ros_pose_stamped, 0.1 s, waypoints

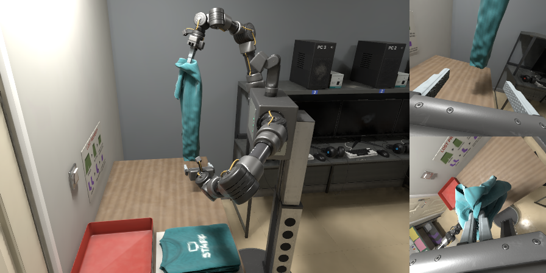R 468 -128 832, 30 19 -94, -24 -93 -26, 7. L 405 153 359, 25 -96 -15, -97 -25 0, 110. Base. Camera 332 1342 1025, 3 -92 -39, -100 -4 2
right_pose: {position: {x: 0.4676, y: -0.1284, z: 0.8315}, orientation: {x: -0.974, y: 0.142, z: -0.135, w: 0.115}}
right_gripper: {position: 0.0067}
left_pose: {position: {x: 0.4047, y: 0.1532, z: 0.3590}, orientation: {x: 0.598, y: -0.464, z: 0.517, w: 0.400}}
left_gripper: {position: 0.1100}
base: {forward: 0.0000, left: 0.0000, turn_left: 0.000}

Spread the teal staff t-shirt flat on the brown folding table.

right_pose: {position: {x: 0.4673, y: -0.1299, z: 0.8237}, orientation: {x: -0.987, y: 0.032, z: -0.128, w: 0.090}}
right_gripper: {position: 0.0044}
left_pose: {position: {x: 0.4044, y: 0.1470, z: 0.3454}, orientation: {x: 0.601, y: -0.456, z: 0.521, w: 0.398}}
